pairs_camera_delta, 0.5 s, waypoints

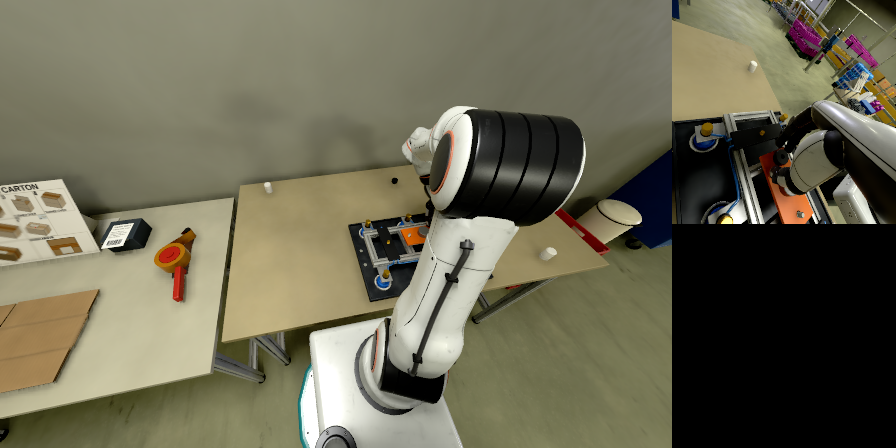R 347 9 756, 0 63 77, 79 48 -39, 36, tips 21 38 176, 33 96 179, 8 96 178, -14 57 91, -30 55 81. Base. Camera 726, 0 -63 -78

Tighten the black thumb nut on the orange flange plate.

position x=-1 y=+1 z=-2 rotation rx=+0.4 ry=-6.0 rz=-8.3 grip=-13 thumb thumb_x=+1 thumb_y=+3 thumb_z=+0 index index_x=+0 index_y=-10 index_z=-1 middle middle_x=+1 middle_y=-10 middle_z=+0 ring ring_x=-1 ring_y=+0 ring_z=+4 little little_x=+0 little_y=+1 little_z=+4
